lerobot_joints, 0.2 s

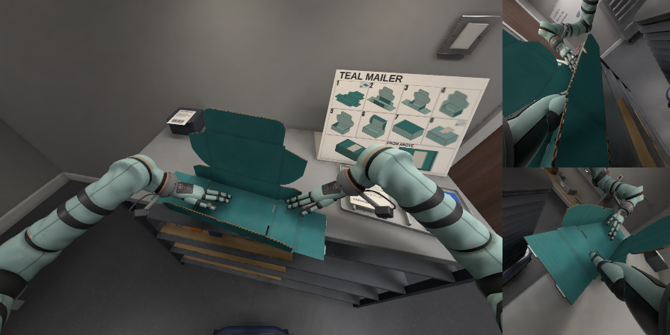R joints 45 55 -19 118 116 -105 8, 452 -189 845, -2 -12 -99, 20 97 -12, 24, tips 47 87 62, 22 121 81, -1 127 88. L joints 45 56 -27 113 111 -81 -10, 475 146 825, 4 -11 -99, -17 98 -11, 23, tips 46 -88 62, 22 -120 81, 4 -127 88. Torso joints 156. Base. Head 0 31. Camera 209 0 1269, 70 0 -71, 0 -100 0
{"right_j1.pos": 44.5, "right_j2.pos": 55.3, "right_j3.pos": -19.0, "right_j4.pos": 118.2, "right_j5.pos": 115.7, "right_j6.pos": -105.1, "right_j7.pos": 7.9, "right_grip.pos": 30, "right_thumb_x.pos": 47.1, "right_thumb_y.pos": 87.4, "right_thumb_z.pos": 62.1, "right_index_x.pos": 22.2, "right_index_y.pos": 121.4, "right_index_z.pos": 80.6, "right_middle_x.pos": -0.8, "right_middle_y.pos": 126.7, "right_middle_z.pos": 88.2, "left_j1.pos": 45.0, "left_j2.pos": 55.6, "left_j3.pos": -26.6, "left_j4.pos": 112.9, "left_j5.pos": 110.5, "left_j6.pos": -80.8, "left_j7.pos": -9.6, "left_grip.pos": 29, "left_thumb_x.pos": 46.4, "left_thumb_y.pos": -87.6, "left_thumb_z.pos": 62.2, "left_index_x.pos": 22.1, "left_index_y.pos": -120.3, "left_index_z.pos": 81.3, "left_middle_x.pos": 4.0, "left_middle_y.pos": -127.0, "left_middle_z.pos": 87.9, "t1.pos": 155.8, "forward.pos": 0.0, "left.pos": 0.0, "turn_left.pos": 0.0, "pan.pos": -0.1, "tilt.pos": 31.4}

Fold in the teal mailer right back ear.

{"right_j1.pos": 45.4, "right_j2.pos": 56.2, "right_j3.pos": -20.9, "right_j4.pos": 121.0, "right_j5.pos": 114.0, "right_j6.pos": -104.9, "right_j7.pos": 13.5, "right_grip.pos": 25, "right_thumb_x.pos": 47.0, "right_thumb_y.pos": 87.4, "right_thumb_z.pos": 62.1, "right_index_x.pos": 22.2, "right_index_y.pos": 122.1, "right_index_z.pos": 80.3, "right_middle_x.pos": -2.1, "right_middle_y.pos": 120.4, "right_middle_z.pos": 94.3, "left_j1.pos": 45.3, "left_j2.pos": 55.6, "left_j3.pos": -27.0, "left_j4.pos": 112.9, "left_j5.pos": 110.4, "left_j6.pos": -81.1, "left_j7.pos": -9.3, "left_grip.pos": 26, "left_thumb_x.pos": 46.5, "left_thumb_y.pos": -87.8, "left_thumb_z.pos": 62.4, "left_index_x.pos": 22.0, "left_index_y.pos": -120.1, "left_index_z.pos": 81.5, "left_middle_x.pos": 3.9, "left_middle_y.pos": -122.9, "left_middle_z.pos": 92.0, "t1.pos": 155.5, "forward.pos": -0.2, "left.pos": 0.0, "turn_left.pos": 0.0, "pan.pos": -0.2, "tilt.pos": 31.4}
